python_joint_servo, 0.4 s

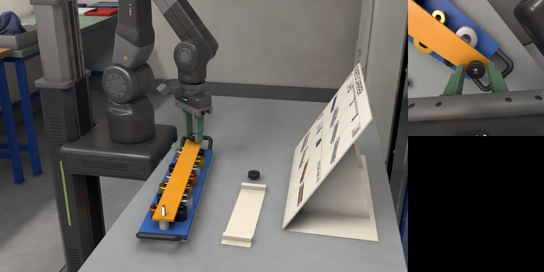R joints 15 16 124 0 40 -65, 296 -130 73, 0 0 -100, -76 64 0, 38. Torso joints 416. Base. Camera 629 -1321 584, -23 89 -38, 97 24 -1
arm.servo_j([0.260, 0.272, 2.169, 0.002, 0.702, -1.131])
arm.gripper.move(0.038)
torso.move(0.416)
base.move(0.000, 0.000, 0.000)

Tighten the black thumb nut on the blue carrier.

arm.servo_j([0.260, 0.273, 2.166, -0.001, 0.706, -2.014])
